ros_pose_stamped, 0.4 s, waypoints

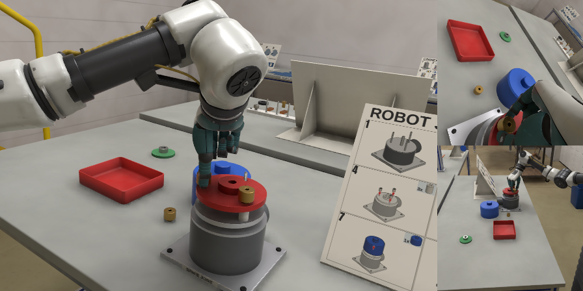R 495 -583 150, 1 0 -100, 76 65 1, 9, tips 17 30 124, 15 62 125, 7 45 63, -10 42 56, -22 42 51. Base. Camera 80 -900 387, 77 54 -33, 60 -80 8
pose: {position: {x: 0.4954, y: -0.5834, z: 0.1500}, orientation: {x: 0.418, y: 0.909, z: 0.003, w: 0.002}}
gripper: {position: 0.0091}
thumb: {thumb_x: 0.0167, thumb_y: 0.0295, thumb_z: 0.1240}
index: {index_x: 0.0153, index_y: 0.0624, index_z: 0.1250}
middle: {middle_x: 0.0068, middle_y: 0.0449, middle_z: 0.0634}
ring: {ring_x: -0.0100, ring_y: 0.0419, ring_z: 0.0565}
little: {little_x: -0.0218, little_y: 0.0420, little_z: 0.0513}
base: {forward: 0.0000, left: 0.0000, turn_left: 0.000}

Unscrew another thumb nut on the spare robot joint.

pose: {position: {x: 0.4960, y: -0.5824, z: 0.1509}, orientation: {x: 0.377, y: 0.926, z: 0.000, w: -0.001}}
gripper: {position: 0.0000}
thumb: {thumb_x: 0.0153, thumb_y: 0.0425, thumb_z: 0.1200}
index: {index_x: 0.0171, index_y: 0.0505, index_z: 0.1214}
middle: {middle_x: 0.0060, middle_y: 0.0449, middle_z: 0.0627}
ring: {ring_x: -0.0100, ring_y: 0.0429, ring_z: 0.0555}
little: {little_x: -0.0210, little_y: 0.0412, little_z: 0.0519}
base: {forward: 0.0000, left: 0.0001, turn_left: 0.000}
